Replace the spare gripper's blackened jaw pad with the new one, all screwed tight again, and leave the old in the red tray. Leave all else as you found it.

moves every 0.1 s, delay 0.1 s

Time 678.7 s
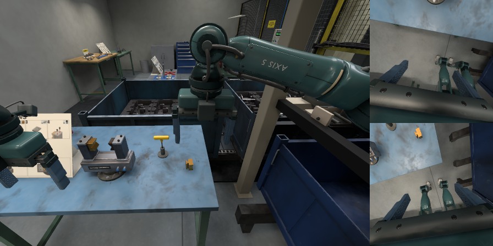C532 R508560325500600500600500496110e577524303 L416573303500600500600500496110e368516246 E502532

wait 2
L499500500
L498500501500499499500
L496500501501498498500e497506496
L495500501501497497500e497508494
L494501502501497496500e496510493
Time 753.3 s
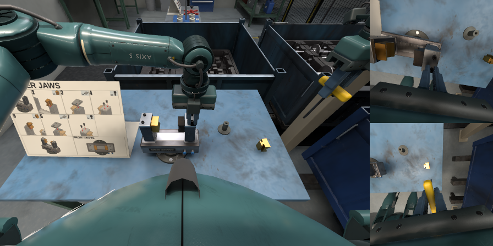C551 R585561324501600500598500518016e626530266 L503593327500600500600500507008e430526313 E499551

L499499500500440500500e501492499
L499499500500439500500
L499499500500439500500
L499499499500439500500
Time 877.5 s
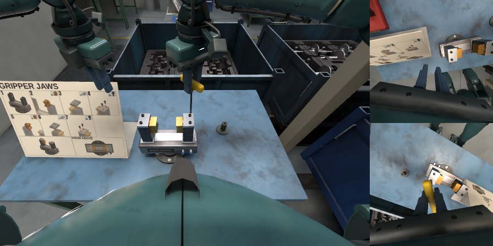C551 R502564333500600500429500430016e573514310 L442566336500600500591500459018e384516288 E499551

R499499496499444500500
R500499496500444500500
R501500496500444500500e502504501
R501499497500444500500
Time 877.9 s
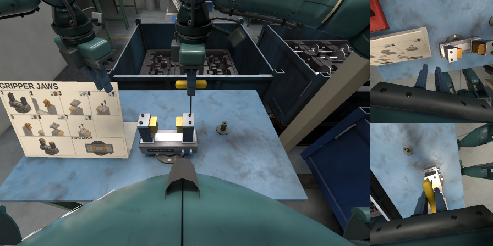C551 R501564331500600500504500400016e573518311 L442566336500600500591500459018e384516288 E499551

R500499497500444500500
R500500496500444500500
R500500496499444500500
R501499497499444500500
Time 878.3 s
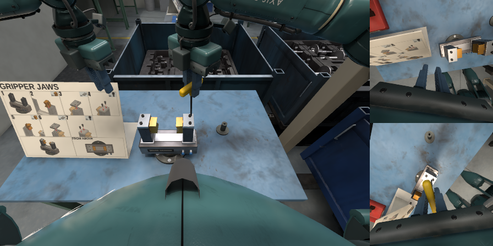C551 R501564330500600500576500435016e573521311 L442566336500600500591500459018e384516288 E499551

R500500497500444500500
R500500497500444500500
R501500496500445500500
R500500496500451500500e502495498
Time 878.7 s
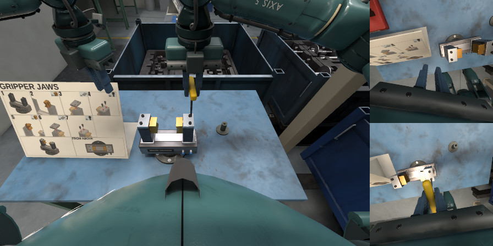C551 R502564328500600500599500513016e573524312 L442566336500600500591500459018e384516288 E499551

R500501497500461500500e502489497
R500502499500477500500e502494498
R500504500
R500504500
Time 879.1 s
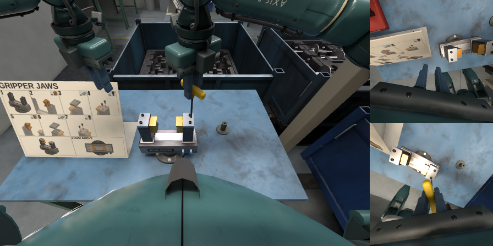C551 R502563327500600500577500564016e574521311 L442565336500600500591500459018e384516288 E499551

R499503500
hold
hold
hold
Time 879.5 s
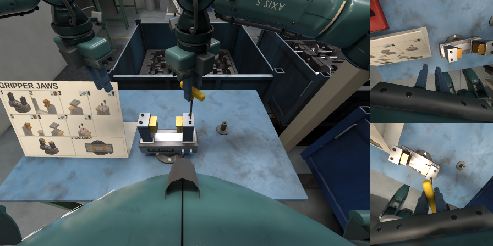C551 R501565327500600500576500565016e574522312 L442565336500600500591500459018e384516288 E499551

R500503500
R499506500
R499507500
R499505500
R500503499
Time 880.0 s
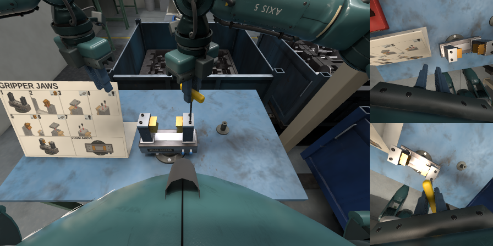C551 R501567327501600500576500565016e574523312 L442565336500600500591500459018e384516288 E499551

R501503499
R500503500
R499504501
R499503501
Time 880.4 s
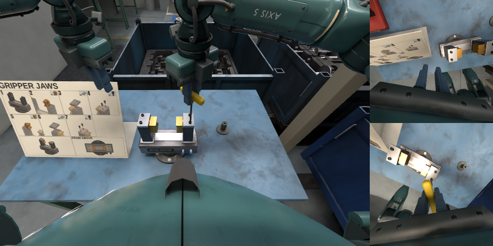C551 R501568327500600500576500565016e574524312 L442565336500600500591500459018e384516288 E499551

R499503500500503500500
R500503499500520500500
R499502499500540501500
R500501500500549501500
